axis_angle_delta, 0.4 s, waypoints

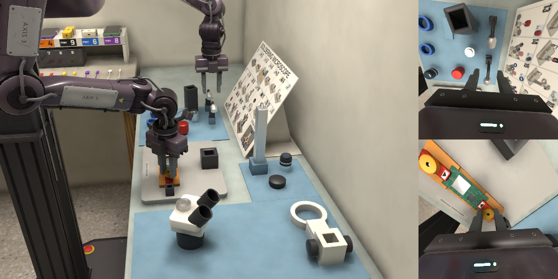R 261 -63 48, -2 0 -100, 75 -66 -1, 25. L 433 307 138, 0 0 -100, 100 1 0, 40. Base. Camera 269 -968 655, 10 86 -49, 99 -12 -1

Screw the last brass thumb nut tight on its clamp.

right position: 0.1 0.0 0.0; gripper: 3.9
left position: 0.0 0.0 0.0
base: 0.0 0.0 0.0
